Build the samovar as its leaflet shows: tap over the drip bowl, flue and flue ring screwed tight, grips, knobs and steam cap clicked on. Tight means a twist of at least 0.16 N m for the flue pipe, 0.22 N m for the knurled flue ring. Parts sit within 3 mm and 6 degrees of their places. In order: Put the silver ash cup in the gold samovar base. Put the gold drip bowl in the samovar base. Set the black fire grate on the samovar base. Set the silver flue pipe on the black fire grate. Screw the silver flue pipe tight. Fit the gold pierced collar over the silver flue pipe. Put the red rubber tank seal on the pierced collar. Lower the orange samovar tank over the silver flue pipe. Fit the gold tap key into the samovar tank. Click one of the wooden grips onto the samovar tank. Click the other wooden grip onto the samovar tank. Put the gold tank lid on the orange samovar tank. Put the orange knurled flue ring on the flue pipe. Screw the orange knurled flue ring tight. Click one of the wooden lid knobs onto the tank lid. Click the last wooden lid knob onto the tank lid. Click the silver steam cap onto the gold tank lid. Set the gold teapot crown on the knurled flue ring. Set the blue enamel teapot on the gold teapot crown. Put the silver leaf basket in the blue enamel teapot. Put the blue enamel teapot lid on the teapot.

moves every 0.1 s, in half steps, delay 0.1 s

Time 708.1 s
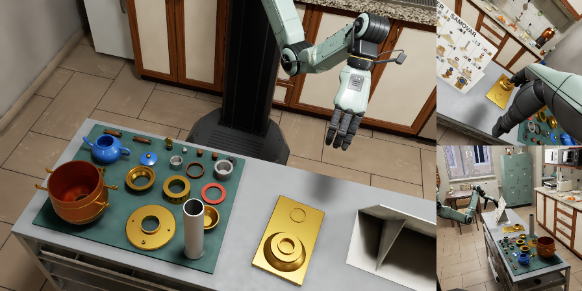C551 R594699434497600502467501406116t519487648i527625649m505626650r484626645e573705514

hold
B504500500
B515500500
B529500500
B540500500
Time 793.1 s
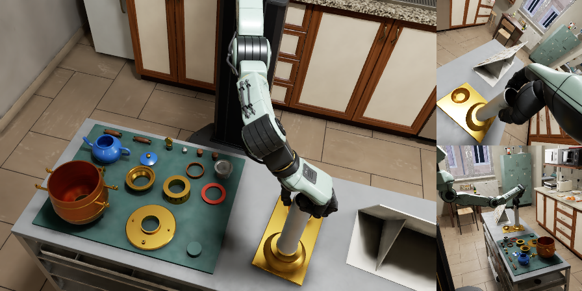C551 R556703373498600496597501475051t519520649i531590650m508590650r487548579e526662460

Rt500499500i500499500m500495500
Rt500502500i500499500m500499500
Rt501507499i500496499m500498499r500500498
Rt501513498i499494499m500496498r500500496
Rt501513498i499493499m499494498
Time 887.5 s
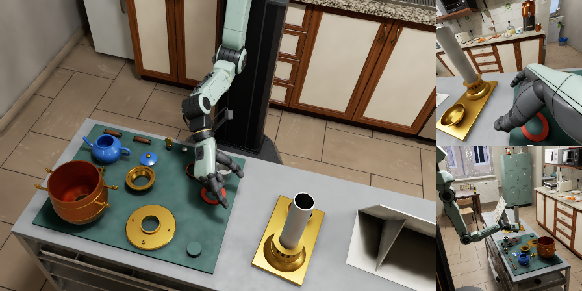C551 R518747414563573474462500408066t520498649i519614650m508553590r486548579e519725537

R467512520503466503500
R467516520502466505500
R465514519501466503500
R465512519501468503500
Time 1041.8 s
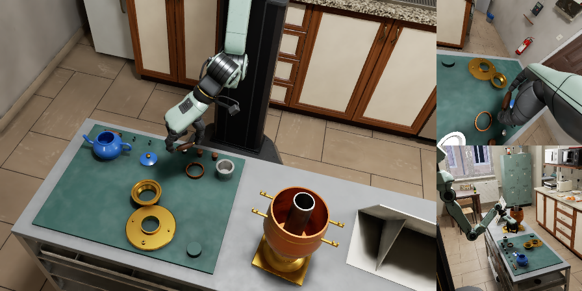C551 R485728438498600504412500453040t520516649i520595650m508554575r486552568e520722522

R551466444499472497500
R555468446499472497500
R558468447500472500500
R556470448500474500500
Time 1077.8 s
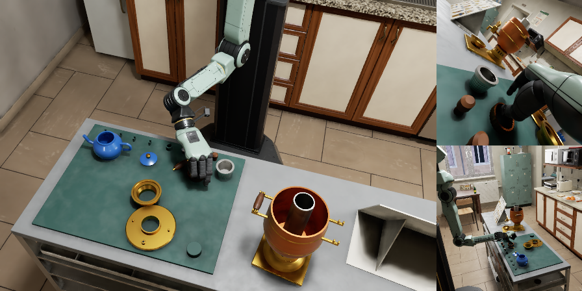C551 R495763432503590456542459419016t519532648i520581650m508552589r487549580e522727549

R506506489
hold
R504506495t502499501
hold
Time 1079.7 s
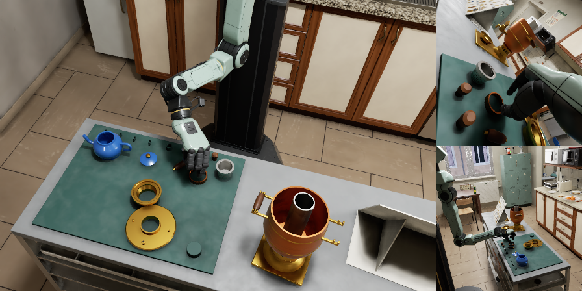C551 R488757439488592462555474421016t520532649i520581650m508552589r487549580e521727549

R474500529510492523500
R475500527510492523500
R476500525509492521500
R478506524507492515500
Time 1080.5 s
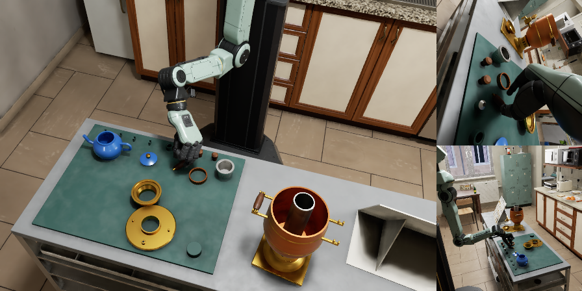C551 R477759449469590469567497426016t520532649i520581650m508552589r487549580e522727550

R502520501
R501512498
hold
hold
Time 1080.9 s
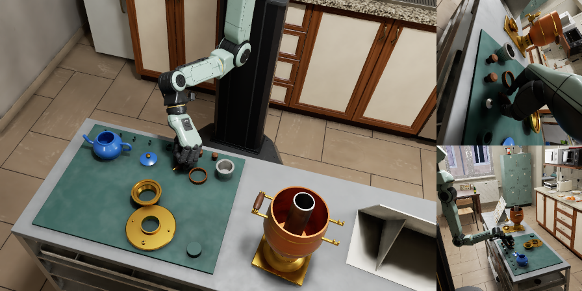C551 R477764449469590469567497425016t520532649i520581650m508552589r487549580e523727551

R500500500
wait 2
R500502500
hold
R500504500
R500504500
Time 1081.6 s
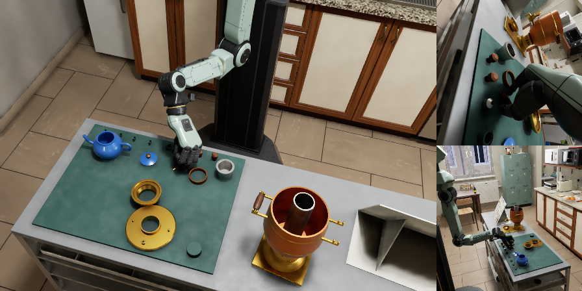C551 R477765449469590469567497425016t520532649i520581650m508552589r487549580e523727551

R498504499
R498506499
hold
R499506497
R499506497500500500500
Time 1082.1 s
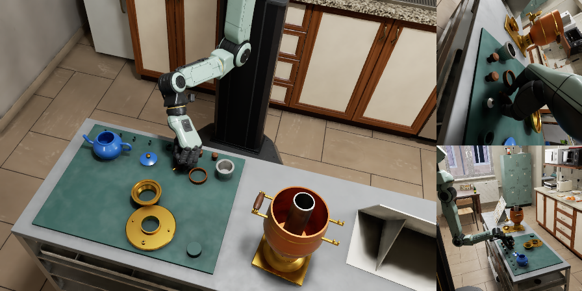C551 R477765449469590469566498425015t519533649i520581650m508552589r487549580e523727551

hold
hold
Rt500503500i500496500
Rt500505500i500495500
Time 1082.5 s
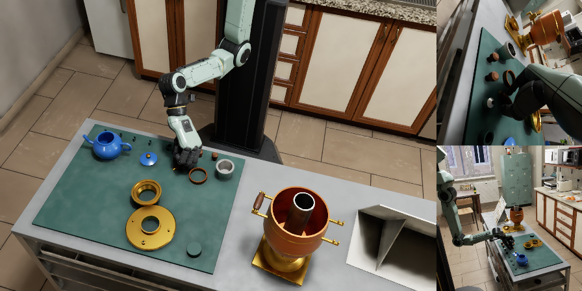C551 R477765449468590469566498425014t519533649i520580650m508552589r487549580e523727551

Ri501495500
Rt502505500i501494500
Rt502505500i501494500
Rt502505500i501494500
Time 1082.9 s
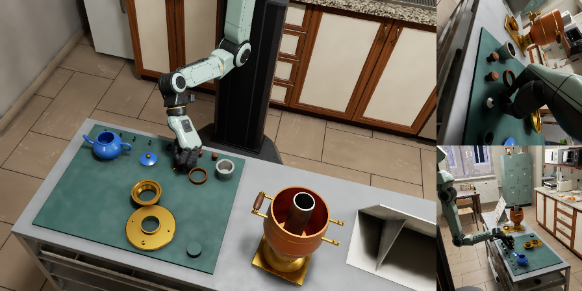C551 R477765449468590469566498425008t518537649i521575651m508552589r487549580e523727551

Rt501505500i501493500
Rt501503499i501495498
Rt501506498i501491497m500500498r500500498
Rt502510497i502488496m500500496r500500496
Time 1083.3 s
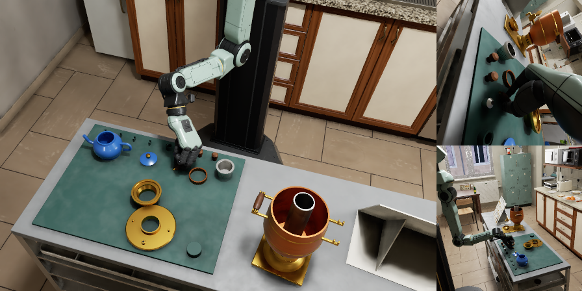C551 R477765449469590469566497425005t518539649i521573651m508552589r487549579e523727551

hold
R499504502t502511497m500500496r500500496
R499500502m500500496r500500497
R499496502i502488496m500500496r500500497
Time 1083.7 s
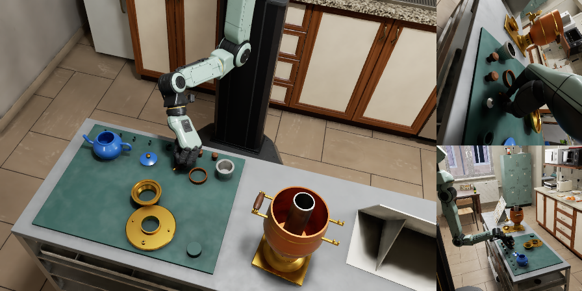C551 R477765449469590469566497425004t519540649i521572651m508553584r487549575e523727551

R500492500t502509498i502490497m500500496r500501497
R501488498t502506498i501493498m500500496r500501497
R501486498t501505499i500495499m500501497
R500486500m500500499r500501499
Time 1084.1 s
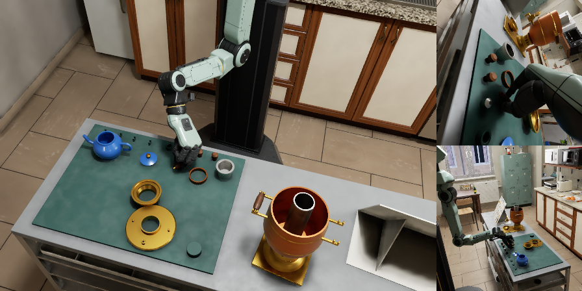C551 R477763449469590469567498425005t519539649i522572651m508553579r487550571e523727551

R500484500m500500501
R498488499i501494498m500500502r500500501
R498492499
hold
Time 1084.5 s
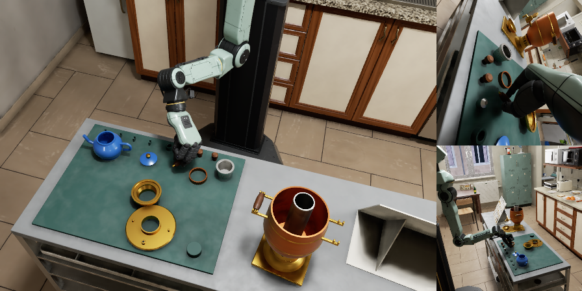C551 R477760449469590469566498425005t519539649i521572650m508553580r487550571e522727550

hold
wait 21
R504496500
R507490498
R510480495
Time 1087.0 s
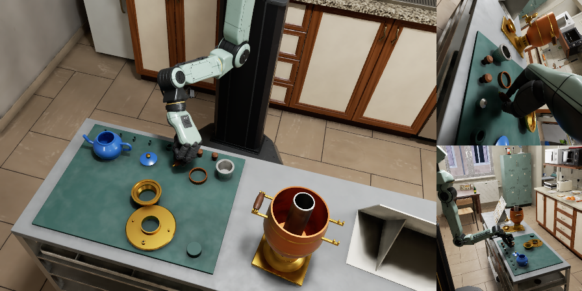C551 R477759449469590469566498425005t519539649i521572650m508553580r487550571e522727550

R511470493
R516460491
R520452486
R527448480
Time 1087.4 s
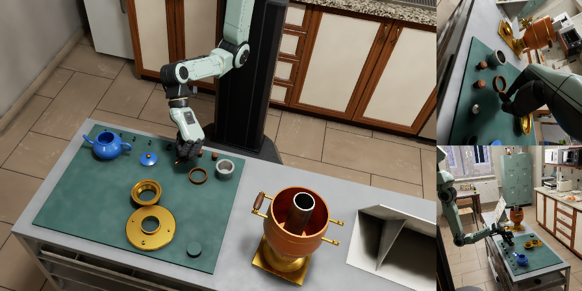C551 R480752447468590469566498425005t519539649i521572650m508553580r487550571e521727548

R534448477500498500500
R543452476501496503500
R552456475501494503500
R554460471501494503500
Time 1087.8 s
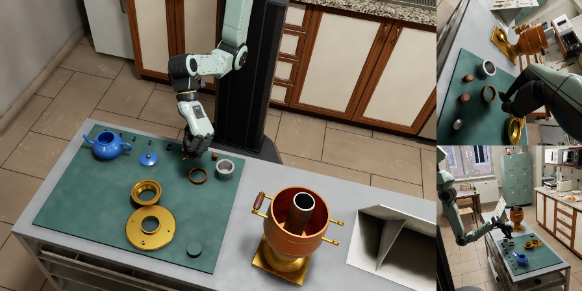C551 R489741442468589469568499427005t519539649i521572650m508553580r487550571e519726543

R555462467501494503500t500507498i501495499
R557462464502494501500
R557464464502496501500
R556464466501496503500i501493498
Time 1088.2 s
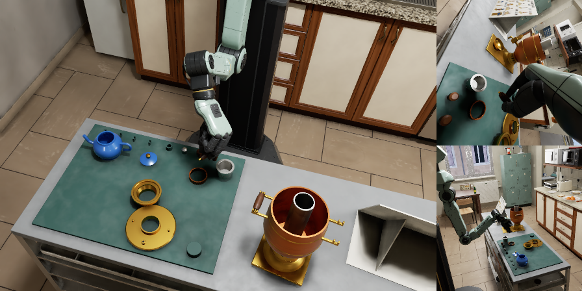C551 R500733436467589469571501429005t518539649i521573651m508553580r487550571e519725537

R554464469501494503500t501505499
R553462473499494502500
R551460472499494502500
R554460471502494501500
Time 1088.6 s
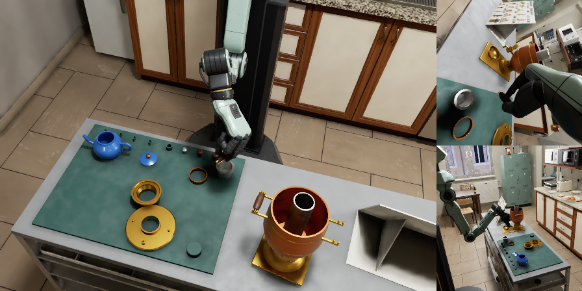C551 R512725428466589468573504432005t518539649i522572651m508553580r487550571e520723528

R556460470502494501500
R559458469501494503500
R560458467501494503500
R560460467501494503500
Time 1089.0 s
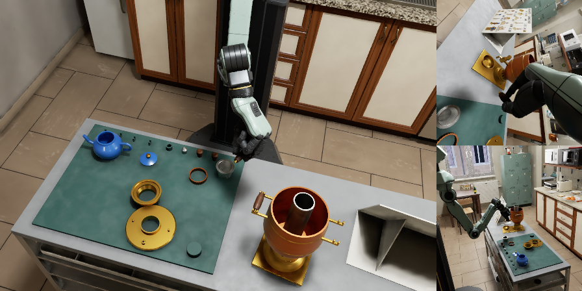C551 R526715420466588468576506436005t518539649i522572651m508553580r487550571e524718513

R560462467501494503500
R557464464501494503500
R555466463501494503500
R553472460501494503500i500495499
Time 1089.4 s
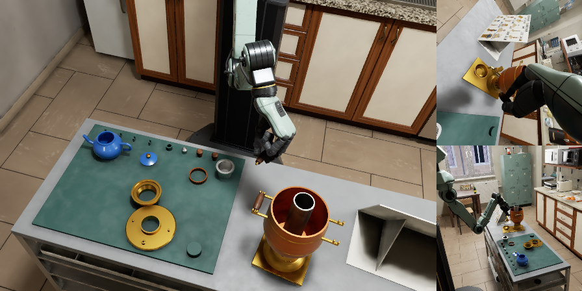C551 R537707414465588468578509438005t518539649i522572651m508553580r487550571e528714504

R553478456503494503500
R554484454502492505500
R556488455502492505500t501507498i501492498
R559490458502492505500t502508498m500500498r500501499
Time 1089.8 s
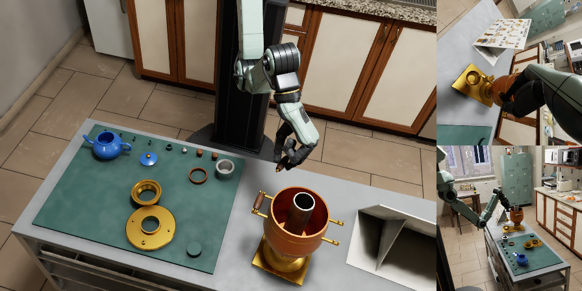C551 R549702404463587468581513443005t518539649i521573651m508553580r487550571e535706493

R561490459500492504500t502510497i502491497m500500497r500501498
R559490458500492504500i502490497r500501497
R556488455503492503500t502511497i502489497m500501498
R553488451503492503500m500501498r500501498
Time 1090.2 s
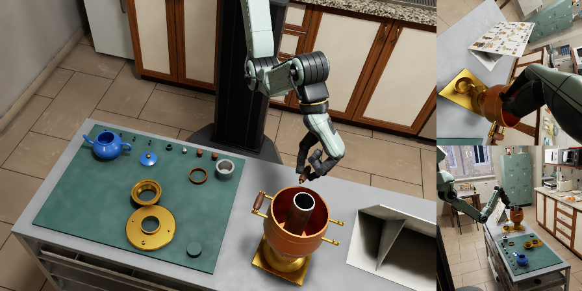C551 R562700394461587468583518448004t519540649i522572651m508553578r486551569e542698485

R547490449502492505500
R545498444501492509500i501489496
R542504441502494511500
R536510443504494512500
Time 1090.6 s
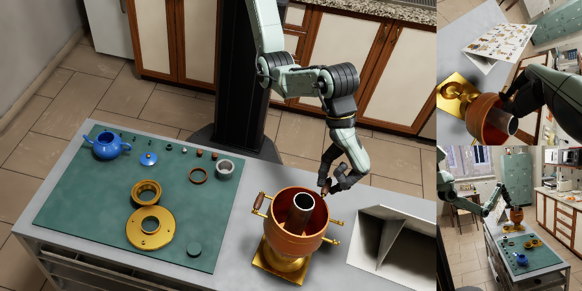C551 R573698382458586469585524453005t519540649i522572651m508554576r486552568e549686477

R528514442502494511500
R521518446501494509500
R518524451501494509500
R512530464
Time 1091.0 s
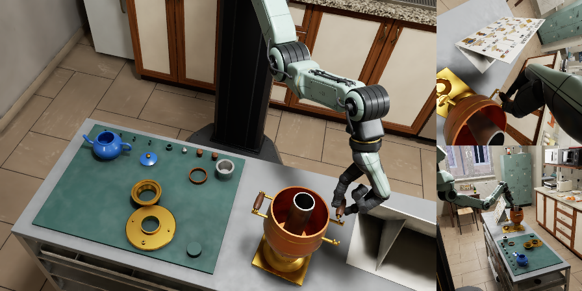C551 R580701370452582471584534458005t519540649i521572650m508554576r486552568e555672469

R503532475497498501500
R496532483
R493530491
R493524495t501510497i501490497
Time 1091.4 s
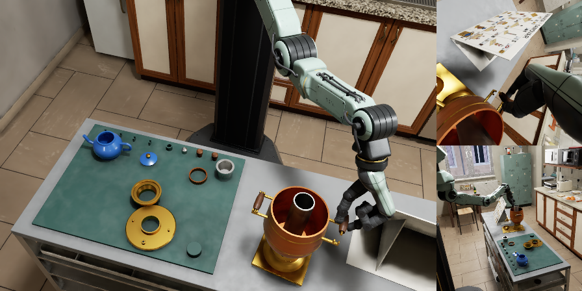C551 R581707364449581470583537459005t519540649i521572650m508554576r486552568e556666466

R496518499t501507498i501493498
R498510499t501505499i501495499m500499502r500499501
R498506499t501506499m500499503r500499502
Rm500499503r500499503
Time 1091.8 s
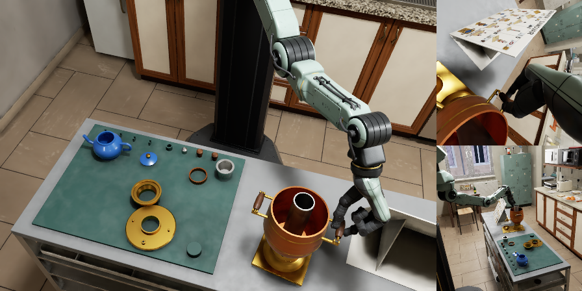C551 R580712363450581470584536459005t519539649i521572650m509554576r486552568e556667467

R500502500m500500502
hold
hold
hold
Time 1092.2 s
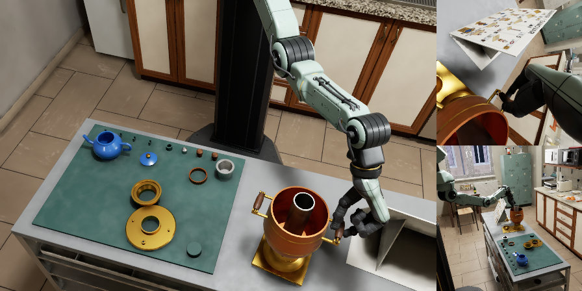C551 R580712363450581469584536459005t519540649i521573651m509553579r487551571e556667467

R499500502503500499500
R497500501503498499500m500500501r500499501
R498500499503496499500
R500502500504498500500
R501500503503498499500
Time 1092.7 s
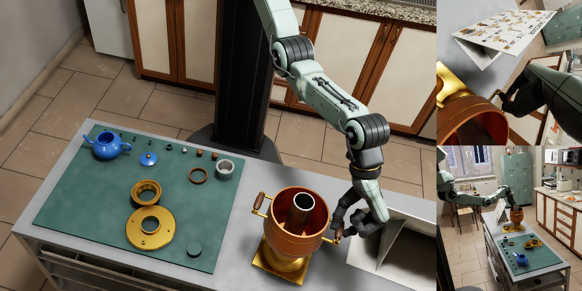C551 R580713363451582470585536461005t519540649i521573651m509553580r487550571e555665466

R501502503
R499504502
R500504500
R500506500
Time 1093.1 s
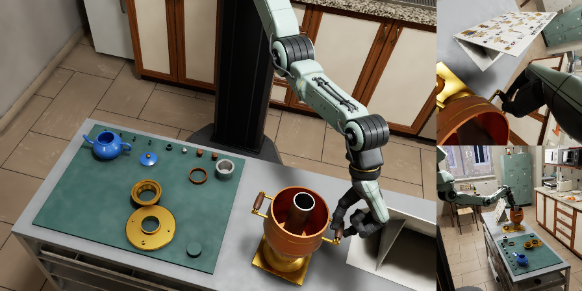C551 R580713363452582471585536462005t519540649i521573651m509553580r487550572e555666466

R502506501
R502506501
R500504500
R500504500
